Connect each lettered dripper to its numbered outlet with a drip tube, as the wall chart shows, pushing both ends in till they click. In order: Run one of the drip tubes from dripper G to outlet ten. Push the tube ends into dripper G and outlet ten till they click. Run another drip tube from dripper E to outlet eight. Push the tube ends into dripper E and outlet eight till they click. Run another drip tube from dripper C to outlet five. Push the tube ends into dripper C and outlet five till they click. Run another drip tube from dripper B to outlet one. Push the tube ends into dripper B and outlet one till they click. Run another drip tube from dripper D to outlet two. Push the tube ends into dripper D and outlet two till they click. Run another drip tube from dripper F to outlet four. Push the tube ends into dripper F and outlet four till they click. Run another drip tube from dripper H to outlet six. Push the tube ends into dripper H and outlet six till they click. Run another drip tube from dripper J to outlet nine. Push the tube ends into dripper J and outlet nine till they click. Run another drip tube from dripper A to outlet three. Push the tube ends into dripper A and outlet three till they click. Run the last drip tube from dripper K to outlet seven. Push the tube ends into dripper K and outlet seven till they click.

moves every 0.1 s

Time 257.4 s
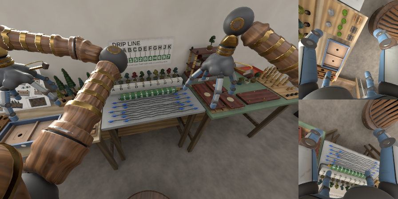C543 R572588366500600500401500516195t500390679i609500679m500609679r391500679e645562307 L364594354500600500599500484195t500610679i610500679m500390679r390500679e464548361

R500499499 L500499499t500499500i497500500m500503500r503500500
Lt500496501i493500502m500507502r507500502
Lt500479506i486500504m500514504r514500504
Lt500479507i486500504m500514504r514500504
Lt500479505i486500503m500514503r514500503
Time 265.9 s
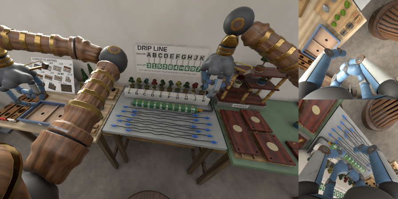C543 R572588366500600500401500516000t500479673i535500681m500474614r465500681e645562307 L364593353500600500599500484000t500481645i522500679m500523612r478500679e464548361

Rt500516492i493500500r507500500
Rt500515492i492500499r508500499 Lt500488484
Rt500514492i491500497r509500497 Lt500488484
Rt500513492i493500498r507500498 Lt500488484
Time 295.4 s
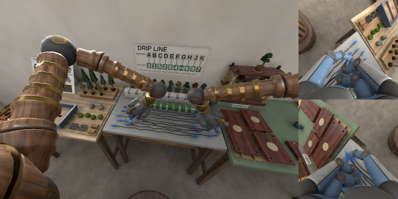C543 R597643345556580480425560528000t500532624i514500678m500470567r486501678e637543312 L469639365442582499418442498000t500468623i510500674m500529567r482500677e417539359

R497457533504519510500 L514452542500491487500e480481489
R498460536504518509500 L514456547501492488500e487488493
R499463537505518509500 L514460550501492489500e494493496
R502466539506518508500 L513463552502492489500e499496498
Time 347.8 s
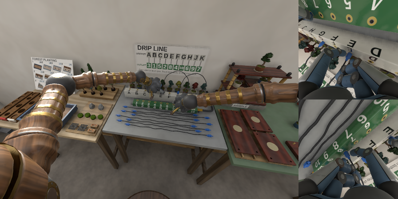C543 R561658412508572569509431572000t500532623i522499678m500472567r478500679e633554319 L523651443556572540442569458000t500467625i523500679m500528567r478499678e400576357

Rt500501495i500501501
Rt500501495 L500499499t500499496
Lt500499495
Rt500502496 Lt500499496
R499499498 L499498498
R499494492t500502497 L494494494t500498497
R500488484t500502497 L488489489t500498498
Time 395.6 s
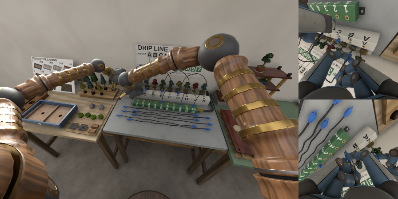C543 R475643421510578561510438578000t500532624i508500673m500472567r480500679e553533340 L461634444557571541442571459000t500467624i513500676m500527567r485499676e362575330

R498530496520499499500 L509529499
R501527503511499500500e496532508 L515525508501500499500
R503520508e504534509 L520518512
R503513508e506526506 L520512513
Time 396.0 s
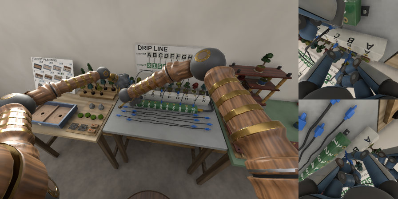C543 R474653423510569571509428569000t500532624i508500673m500472567r480500679e549544342 L467645448559569542444572460000t500467625i513500676m500527567r485499676e365584332

R502506506e505519504 L516506510
R501504504e504516503 L513503506
R501502502e503512502 L508501503
hold
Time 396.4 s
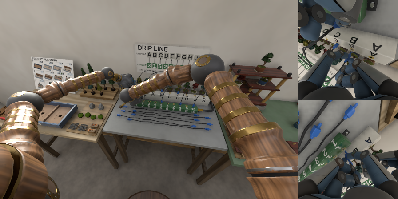C543 R475655425510569572509428568000t500532624i508500673m500472567r480500679e551549344 L472646451559569542444572460000t500467624i513500676m500527567r485499676e370585337

R501500499
hold
hold
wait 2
R502498499 L502498498
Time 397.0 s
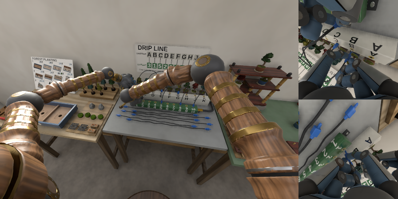C543 R475655425509569572509428568000t500532624i508500673m500472567r480500679e551550344 L472646451559569542444572460000t500467624i513500676m500527567r485499676e370585336

hold
hold
hold
R500502499500500496500e494514502 L503502500502500501500
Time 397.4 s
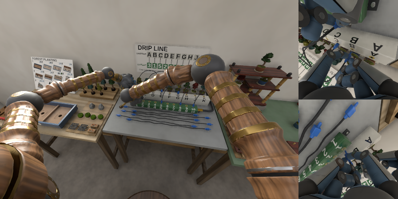C543 R475655426510569572508427568000t500532624i508500673m500472567r480500679e551549344 L472646451559569542444573460000t500467625i513500676m500527567r485499676e370585337

R501504500500500493500e493522503 L505506500503500502500
R501505500500500495500 L504506499
R501504500500500498500 L502504499501500501500
R501503499 L501503499
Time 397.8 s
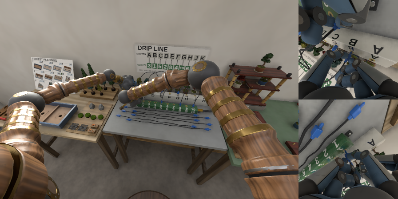C543 R475658426514569571503428569000t500532624i508500673m500472567r480500679e550555344 L473650451558569544442572462000t500467624i513500676m500527567r485499676e371586337

R501503498 L502503498
R501502498
L501500499
hold
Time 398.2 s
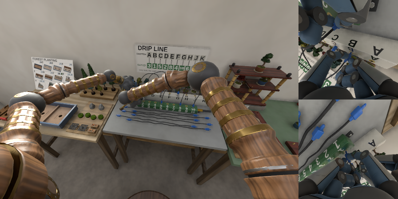C543 R475658426514568572503427569000t500532624i508500672m500472567r480500679e550556345 L473651452558569544442572462000t500467624i512500675m500527567r486498676e371586337

hold
hold
hold
hold
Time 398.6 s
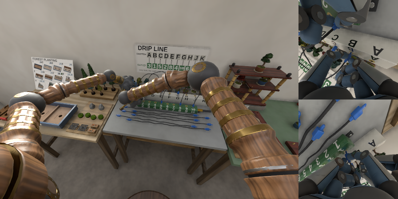C543 R475658426514568572503427569000t500532625i508501672m500472567r480500679e550556345 L473650452558569544442572462000t500467624i513499676m500527567r485498676e371587337

hold
R498500500 L500500499498500498500
R496501500 L499501500496500496500
R497502499 L499502500497500497500
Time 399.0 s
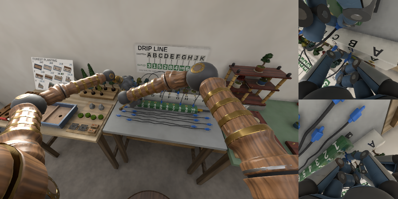C543 R474659426514568571503427569000t500532624i507500672m500472567r480501679e549557345 L473651452560568542445573459000t500467624i513499676m500527567r485498676e371589337

R500502500 L500504499
R501503500 L501504499
R501504500 L501504499
R501501500 L501502499
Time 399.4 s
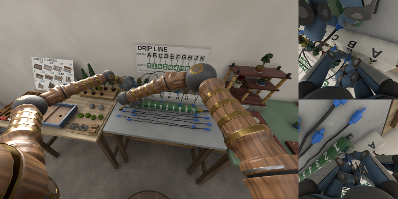C543 R474660426514568572503427569000t500532624i507501672m500472567r480502679e548558345 L472652452560568541446573459000t500467625i513498675m500527567r485497676e371590337

L501500499
R501499500
hold
L502500499
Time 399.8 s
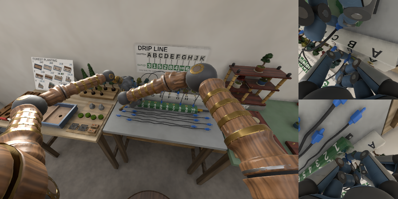C543 R474660426514568572503427569000t500532624i507500672m500472567r480501679e548558345 L472651452560568541446573459000t500467624i513498676m500527567r485497676e371590337

hold
Lt500499495i506500500r494500500
Lt500499496
Lt500499497
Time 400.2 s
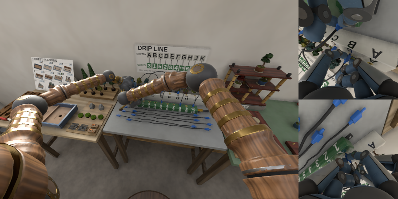C543 R474660426514568572503427569000t500532624i507500672m500472567r480501679e548558345 L473652452560568541445573459000t500467624i517498675m500527567r481497676e372590337

L501499499500500500500i506500500r494501500
Lt500498497i506501502r496501501
Lt500499495i504501503r498502502
Li501501502r501502502
Li499501502r501501501
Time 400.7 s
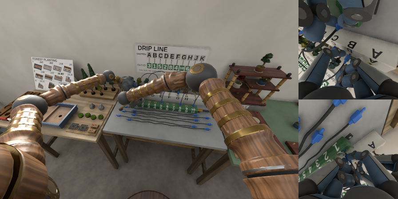C543 R474660426514568572503427569000t500532624i507500672m500472567r480501679e548558345 L473652452560568541445573459000t500468623i523499678m500527567r477499678e372590337

Lt500499495i499501501
Lr500500501
Lt500499496
Lt500498496
Lt500498497
Rt500501496i506500501r496500500
Rt500502497r494500500 Lt500498497
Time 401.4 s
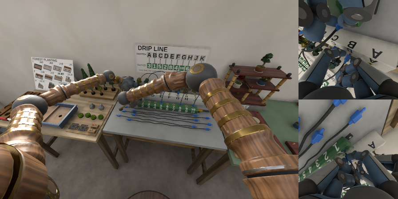C543 R474660426514568572503427569000t500532624i508500672m500473567r480501679e548558345 L473652452560568541445573459000t500467625i522500679m500527567r477500679e372590337

Lt500498497
Ri506500500r497500500
Rt500501495i509500503r501499500
Ri510500505r503499500
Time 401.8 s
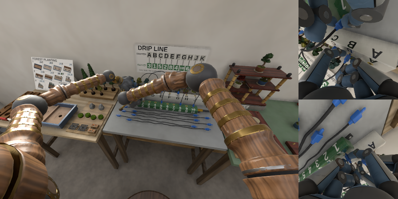C543 R474660426514568571503427569000t500533624i516500673m500473567r475501679e549558345 L473652451560568541445573459000t500467625i522500679m500527567r477500679e372590337

Ri504500503 Lt500499496
Rt500501495i502500502 Lt500499495
Rt500501496i501500502 Lt500499496
Rt500502496
Rt500502497 Lt500498497
Rt500502497 Lt500498497
Rt500502497
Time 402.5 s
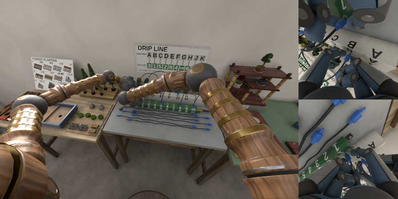C543 R474660426514568572503427569000t500533625i523500679m500473567r478500679e549558345 L473652451560568541445573459000t500467625i522500679m500527567r477500679e372590337

R502497499500500501500 L501497499e503497504
R504489501499500504500 L503487500500500502500
R505482503499500507500e516489500 L505479501500500504500t500499496
R504485501499500506500 L504484501t500499495
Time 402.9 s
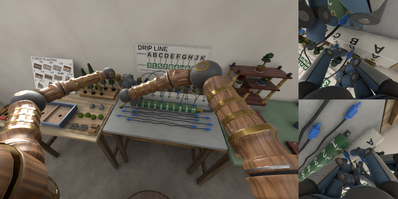C543 R475655427511570571507428569000t500533625i523500679m500473567r478500679e553554345 L474647452559570541444572459000t500467625i522500679m500527567r477500679e372584338

Rt500501496 L501494500t500499496
Rt500501495
Rt500501496 Lt500498497
Lt500498497
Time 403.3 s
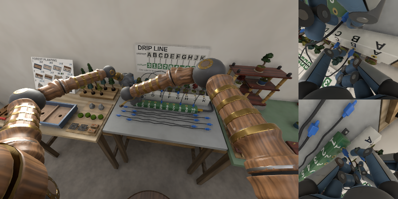C543 R475654427509570570509429570000t500532624i523500679m500473567r478500679e554553345 L473646452558570541443571459000t500467625i522500679m500527567r477500679e372583339

Rt500502497
Rt500502497 Li494500500r506500500
hold
Lt500499496i494500500r506500499
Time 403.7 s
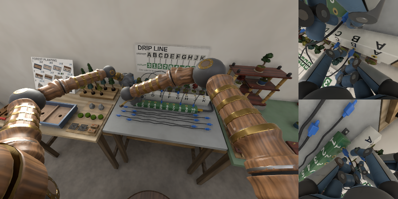C543 R475654427509570570509429570000t500533625i523500679m500473567r478500679e554553345 L473646452558570541443571459000t500467625i519500679m500527567r481500680e372583339

Lt500499495i492500498r509500497
Rt500501496 Lt500499496i491500497r509500497
R501499499t500501495 Li490500496r509500496
Rt500501496 Lt500498497i490500495r509500496
